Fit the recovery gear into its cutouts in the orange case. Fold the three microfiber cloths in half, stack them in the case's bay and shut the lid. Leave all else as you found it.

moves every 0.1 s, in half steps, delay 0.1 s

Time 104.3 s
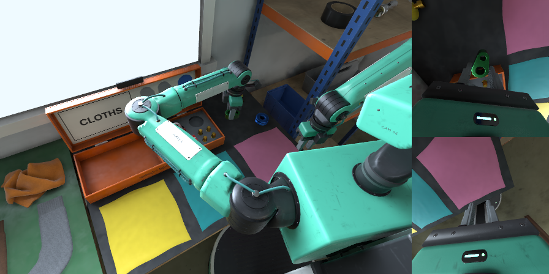C553 R601673370500600500598500519027e674565393 L536686418500600500507500400039e460635365

L456500466500528500500
L454498469500528500500
L454496469500528500500
L456494468500528502500
L457496470500528502500
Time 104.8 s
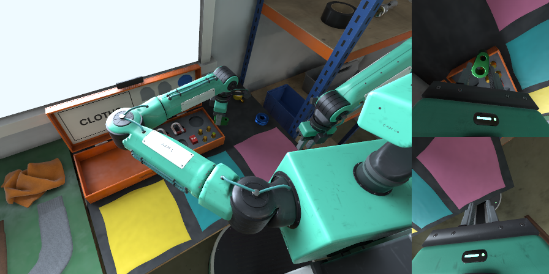C553 R601673369500600500598500519027e673565394 L524686410501600501480501402039e451635352

L457498472498528500500
L457498474498528500500
L455498475500530500500
L453498473500532500500
L449500471500534500500
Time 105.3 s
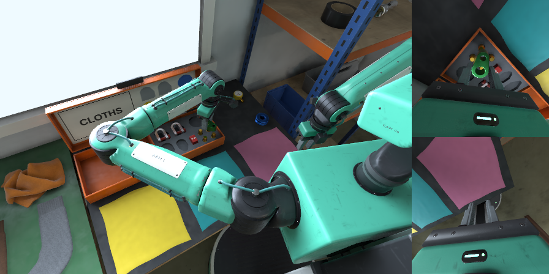C553 R601673370500600500598500519027e673565394 L511685402500600500453500412039e443635338

L447502469500536502500
L447502469500536502500
L449502471500536500500
L453504473500534500500
L459508474500530500500
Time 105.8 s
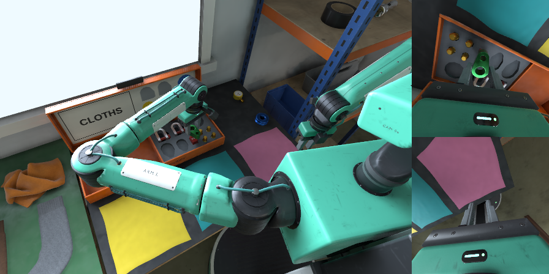C553 R601673369500600500598500519027e673565394 L496687394500600500426500433039e438636322

L465510477500526500500
L474510485500518502500
L485512490500512502500
L493522495
L498530496500502500500
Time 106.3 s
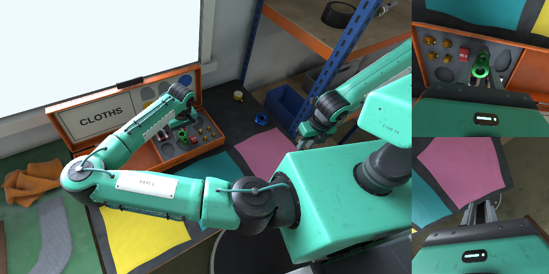C553 R601673369500600500598500519027e673565394 L487690390500600500413500450039e436636312

L500530498
L502522498e500502502
L504510498e500496504
hold
hold
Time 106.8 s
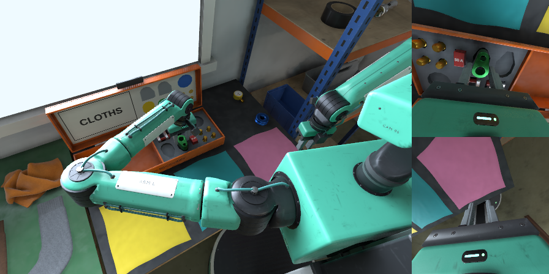C553 R601673369500600500598500519027e673565394 L486697389500600500413500451039e436637311

hold
hold
hold
L502498500
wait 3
L504498498
hold
hold
L502500498
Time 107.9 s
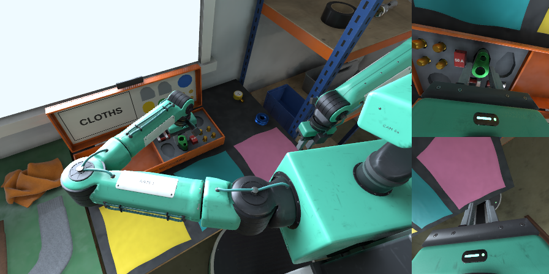C553 R601673369500600500598500519027e673565394 L487697389500600500413500451039e436637312

L502502498
L502504498
L502506498
L502506498
L502506498
